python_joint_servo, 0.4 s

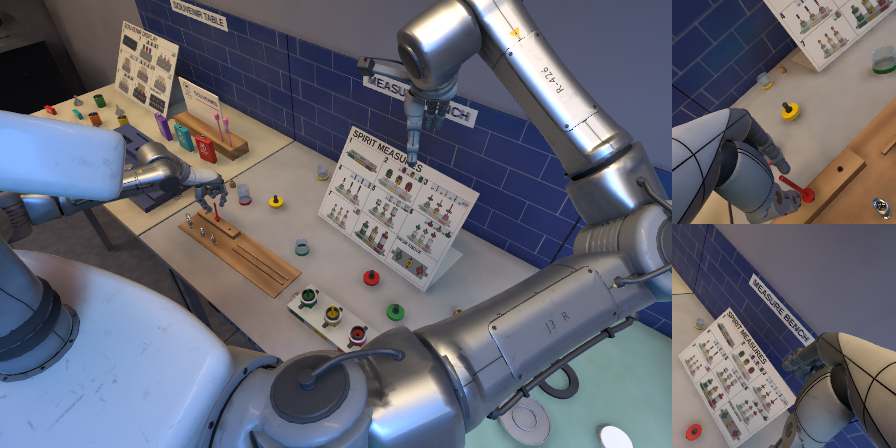R joints 77 63 -36 105 -109 99 -129, 601 -205 500, 0 0 -100, 100 0 0, 104, tips 9 -10 133, 25 112 135, 7 113 135, -11 113 131. L joints 33 57 -45 93 61 -45 6, 677 358 82, -1 0 -100, -87 50 1, 11, tips 15 -32 134, 17 -70 136, 7 -47 80, -11 -43 71. Torso joints 870. Base. Camera -2 -281 892, 65 24 -72, 36 -93 1
right.servo_j([1.336, 1.107, -0.628, 1.836, -1.910, 1.730, -2.257])
right.gripper.move(0.104)
right.move_thumb(0.009, -0.010, 0.133)
right.move_index(0.025, 0.112, 0.135)
right.move_middle(0.007, 0.113, 0.135)
right.move_ring(-0.011, 0.113, 0.131)
left.servo_j([0.569, 1.001, -0.780, 1.623, 1.061, -0.794, 0.101])
left.gripper.move(0.011)
left.move_thumb(0.015, -0.032, 0.134)
left.move_index(0.017, -0.070, 0.136)
left.move_middle(0.007, -0.047, 0.080)
left.move_ring(-0.011, -0.043, 0.071)
torso.move(0.870)
base.move(0.000, 0.000, 0.000)

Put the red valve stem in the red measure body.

left.servo_j([0.558, 0.982, -0.787, 1.600, 1.044, -0.773, 0.092])
left.gripper.move(0.010)
left.move_thumb(0.016, -0.031, 0.134)
left.move_ring(-0.011, -0.043, 0.070)
